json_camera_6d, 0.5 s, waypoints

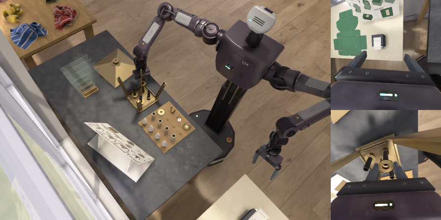R -162 -195 1912, 1 61 80, 90 -35 26, 44. L 499 304 1385, -15 82 55, -54 -54 65, 110. Base. Camera 1725, 7 -47 -88
{"right": {"position": [-0.162, -0.195, 1.912], "rotation": [-0.431, -0.716, 0.548, 0.902, -0.347, 0.257], "gripper": 0.044}, "left": {"position": [0.499, 0.304, 1.385], "rotation": [-0.826, 0.200, -0.528, -0.543, -0.536, 0.647], "gripper": 0.110}, "base": [0.000, 0.000, 0.000]}

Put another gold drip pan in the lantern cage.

{"right": {"position": [-0.163, -0.189, 1.922], "rotation": [-0.431, -0.717, 0.548, 0.902, -0.347, 0.257], "gripper": 0.034}, "left": {"position": [0.500, 0.303, 1.385], "rotation": [-0.825, 0.201, -0.528, -0.544, -0.537, 0.645], "gripper": 0.110}, "base": [0.000, 0.000, 0.000]}
